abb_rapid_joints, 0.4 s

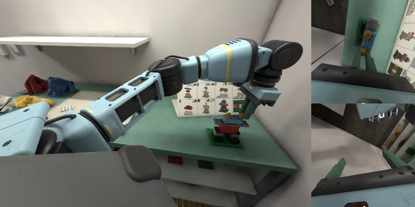R joints 33 120 49 122 -36 108 -126, 270 -310 326, 0 0 -100, 0 100 0, 110. L joints 132 26 -85 61 94 -103 0, 639 216 147, -1 1 -100, 59 80 0, 15. Torso joints 339. Base. Head 60 33. Camera 180 77 420, 41 73 -55, 87 -49 0
T_ROB_R: MoveAbsJ [33.4,119.5,48.5,121.7,-35.7,108.2,-125.7], vmax, fine, tool0;
T_ROB_R: g_MoveTo 110.0;
T_ROB_L: MoveAbsJ [131.7,25.7,-85.3,61.4,93.9,-102.9,0.1], vmax, fine, tool0;
T_ROB_L: g_MoveTo 14.6;
Set_torso [339.3];
Set_base [0.0,0.0,0.0];
Set_head [60.5,33.1];

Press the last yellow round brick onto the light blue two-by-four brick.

T_ROB_L: MoveAbsJ [131.2,25.9,-85.3,61.8,93.6,-102.5,0.2], vmax, fine, tool0;
T_ROB_L: g_MoveTo 0.0;
Set_base [0.0,0.2,0.0];
